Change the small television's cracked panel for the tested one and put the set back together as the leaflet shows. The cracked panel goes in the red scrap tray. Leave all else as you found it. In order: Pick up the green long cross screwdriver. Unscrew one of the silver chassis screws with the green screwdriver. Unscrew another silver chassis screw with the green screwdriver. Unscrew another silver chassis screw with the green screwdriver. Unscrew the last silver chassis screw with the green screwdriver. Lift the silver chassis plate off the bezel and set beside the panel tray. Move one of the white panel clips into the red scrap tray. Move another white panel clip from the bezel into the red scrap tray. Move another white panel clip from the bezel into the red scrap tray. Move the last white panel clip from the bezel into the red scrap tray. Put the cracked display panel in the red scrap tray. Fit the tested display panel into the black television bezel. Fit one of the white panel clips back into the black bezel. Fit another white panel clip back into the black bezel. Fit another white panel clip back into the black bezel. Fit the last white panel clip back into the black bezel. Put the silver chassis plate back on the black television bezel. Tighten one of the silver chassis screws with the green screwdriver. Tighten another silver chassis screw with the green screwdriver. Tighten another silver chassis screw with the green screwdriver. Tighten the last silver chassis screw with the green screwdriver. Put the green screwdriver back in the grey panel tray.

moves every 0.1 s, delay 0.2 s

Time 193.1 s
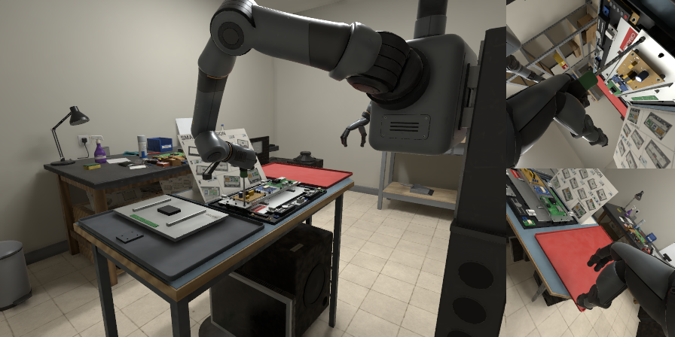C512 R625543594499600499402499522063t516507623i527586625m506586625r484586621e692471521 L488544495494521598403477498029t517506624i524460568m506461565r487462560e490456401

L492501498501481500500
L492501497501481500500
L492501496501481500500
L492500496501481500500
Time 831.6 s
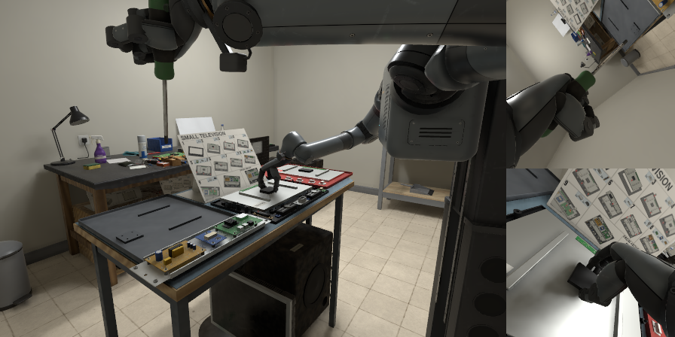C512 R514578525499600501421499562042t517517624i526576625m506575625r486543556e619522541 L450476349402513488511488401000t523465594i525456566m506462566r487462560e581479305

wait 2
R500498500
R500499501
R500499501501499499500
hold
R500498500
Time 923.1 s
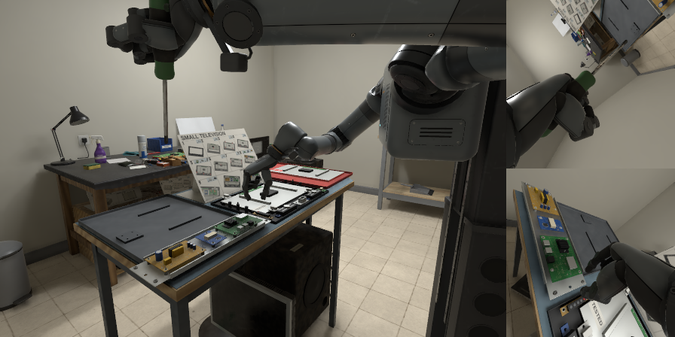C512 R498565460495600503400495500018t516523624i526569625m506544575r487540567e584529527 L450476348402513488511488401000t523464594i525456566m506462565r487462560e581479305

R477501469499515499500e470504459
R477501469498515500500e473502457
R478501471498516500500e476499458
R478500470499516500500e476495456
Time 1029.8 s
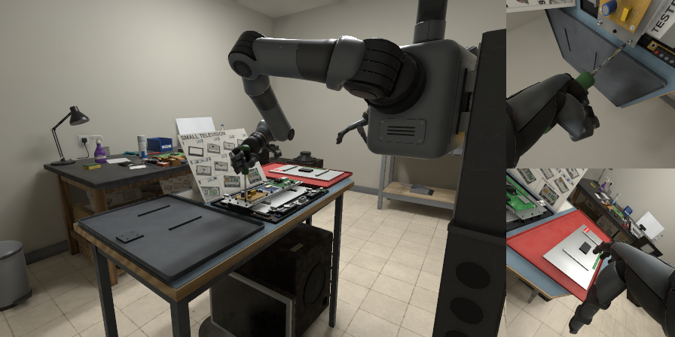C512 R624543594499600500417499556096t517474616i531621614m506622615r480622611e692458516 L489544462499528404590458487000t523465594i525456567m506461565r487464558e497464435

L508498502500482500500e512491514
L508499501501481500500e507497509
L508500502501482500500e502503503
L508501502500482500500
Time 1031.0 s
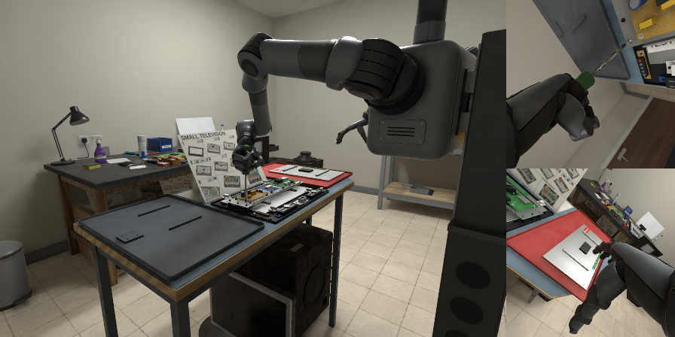C512 R624543594499600500417499556096t517474616i531621614m506622615r480622611e692459516 L501545465561528426578459548000t523465594i525456567m506461565r487464558e502464442

L500501500501500500500
L500502500502501499500
L500502500502501499500
L500502500502500499500
hold
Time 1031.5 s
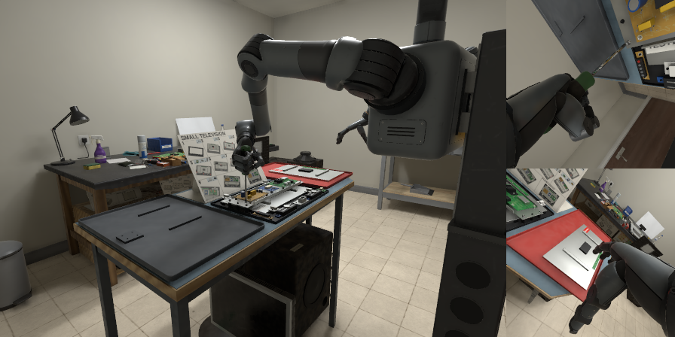C512 R624543594499600500417499556096t517474616i531621614m506622615r480622611e692459516 L501545466561529426577458547000t523464594i525456567m506461565r487464558e502464442

L500500500501500500500
hold
hold
L501499501498500501500
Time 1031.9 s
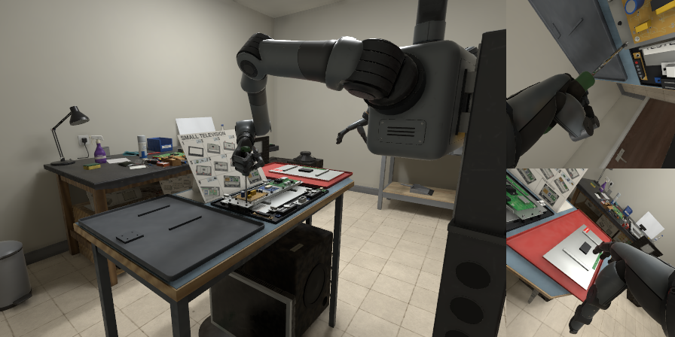C512 R624543594499600500417499556096t517474616i531621614m506622615r480622611e692459516 L501546466561530426577456546000t523465594i525456567m506461565r487464558e502464442

L501499502497500501500
L501501502
hold
L500502499
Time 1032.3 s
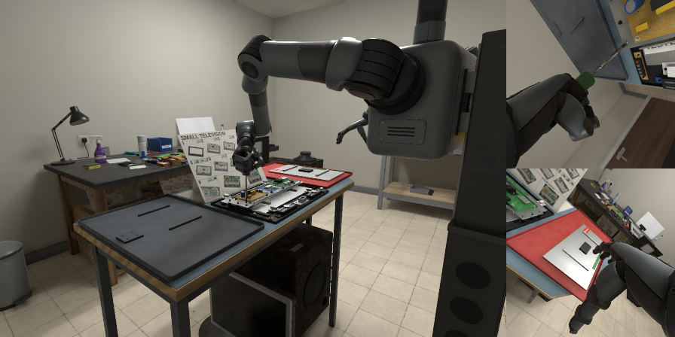C512 R624543594499600500417499556096t517474616i531621614m506622615r480622611e692459516 L502545466561528426577458547000t523465594i525456567m506461565r487464558e502465443

hold
L500501499
hold
hold
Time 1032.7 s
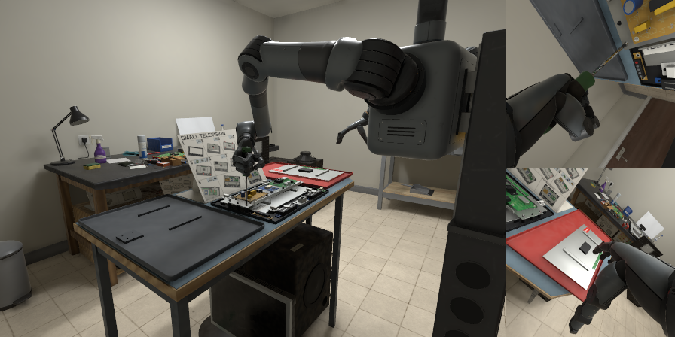C512 R624543594499600500417499556096t517474616i531621614m506622615r480622611e692459516 L502546466561528426578458547000t523465594i525456567m506461565r487464558e502465443

L500500500
L500498500
L499498499
L498499498499499500500
L499501498
L500502499500500500500
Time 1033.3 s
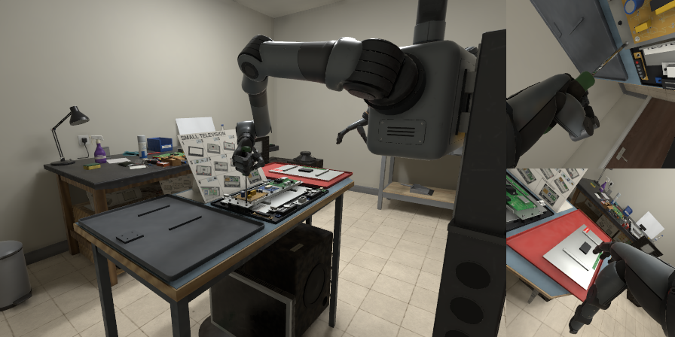C512 R624543594499600500417499556096t517474616i531621614m506622615r480622611e692459516 L501546466561528426577458547000t523465594i525456567m506461565r487464558e502465443

L500502500
L499502500
hold
hold
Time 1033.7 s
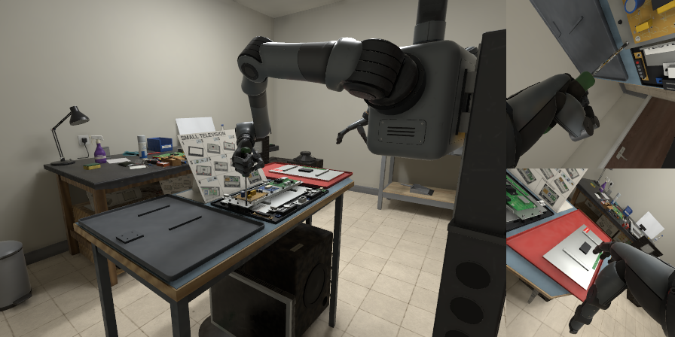C512 R624543594499600500417499556096t517474616i531621614m506622615r480622611e692459516 L501546466561528426577458548000t523465594i525456567m506461565r487463558e502466443

hold
L498501499500506500500
L496501497500512500500
L494502497500516501500e504493503
L492502497500518501500e505492504
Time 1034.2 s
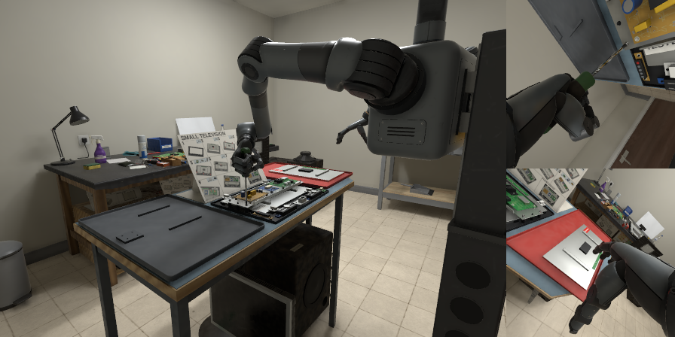C512 R624543594499600500417499556096t517474616i531621614m506622615r480622611e692459516 L500547465556528422580458543000t523464594i525456567m506461565r487463558e502466443

L492502497499519500500
L491502497499520500500
L490502498500520500500
L490502498499520499500m500498500r500499501
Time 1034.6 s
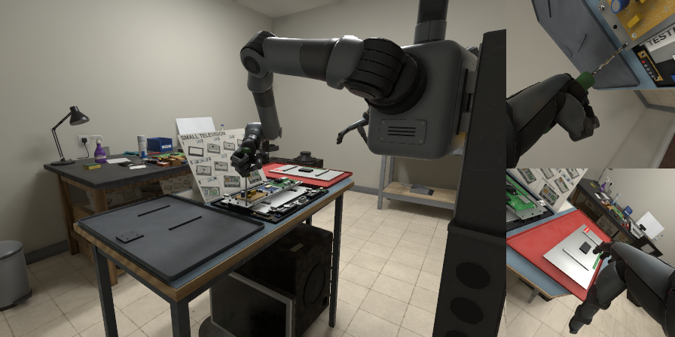C512 R625543594499600500417499556096t517474616i531621614m506622615r480622611e692459516 L496547463533528410589459520000t523464594i525456567m506461565r487464558e504462444

L491502498499520500500m500496499r500497503
L491502499499519500500r500496503
L491502501499519500500m500496498r500496504
L491502502499520500500m500497497e503490499
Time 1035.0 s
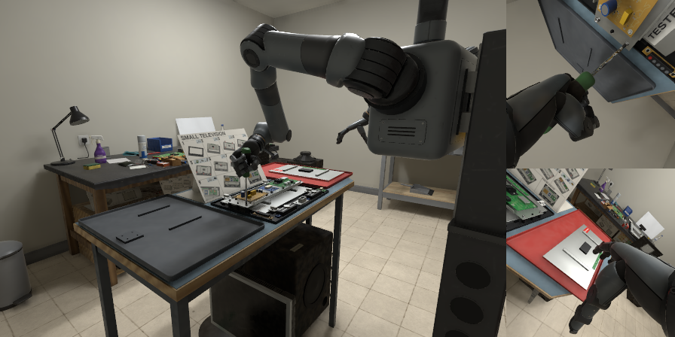C512 R624543594499600500417499556096t517474616i531621614m506622615r480622611e692459516 L491547462505528404591459493000t523464594i525456568m506460566r487463559e504459443

L492502502499520499500m500498495r500498502e503489499
L492502502499520499500
L492503503500520500500m500501496r500502498
L492503503500520500500m500501495r500504497
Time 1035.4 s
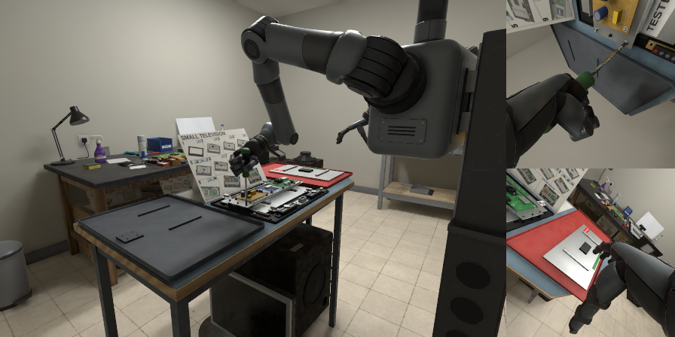C512 R624543594499600500417499556096t517474616i531621614m506622615r480622611e692458516 L486547462478528407585458467000t523464594i525456568m506459567r487461560e505454441

L492503503499520500500m500501493r500504496e493499490
L492503505499520500500m500499493r500503496e490503487
L492503505499520500500m500499493r500501497e487505484
L492502505499520500500r500498498e485509480
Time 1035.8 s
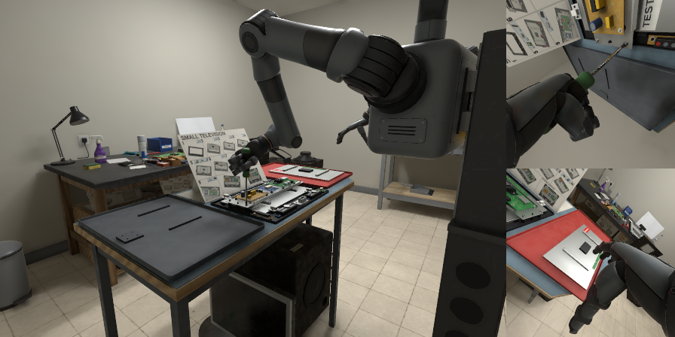C512 R625543594499600500417499556096t517474616i531621614m506622615r480622611e692458516 L482547465451528418571459443000t523464594i525456567m506461566r487464559e503451438

L493501506499519501500e484511478
L493501506499519501500e484512476
L494501506499520501500e485512475
L496501508499520501500e486513474
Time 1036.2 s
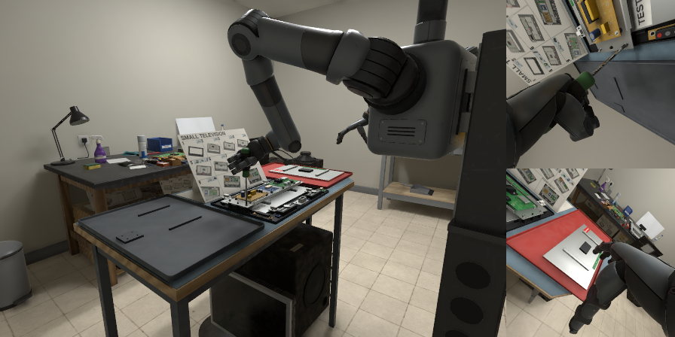C512 R624543594499600500417499556096t517474616i531621614m506622615r480622611e692459516 L478547468429529435552459425000t523465594i525456567m506461565r487464558e497454429

L497501508499520501500e487514473
L496501508499520500500e488514471
L496501508500520500500e489514468
L497501507500520501500e491514467
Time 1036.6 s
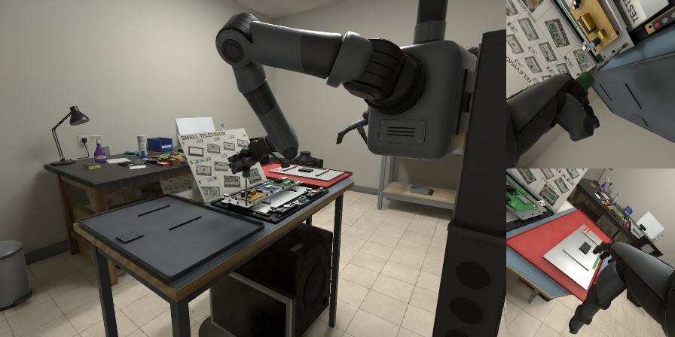C512 R624543594499600500417499556096t517474616i531621614m506622615r480622611e692459516 L475547473413528459528458413000t523464594i525456567m506461565r487464558e491459418

L499501508500520501500e493514467
L501501508500520500500e495514467
L501501509500520500500e497514467
L500501509500520501500e500508472
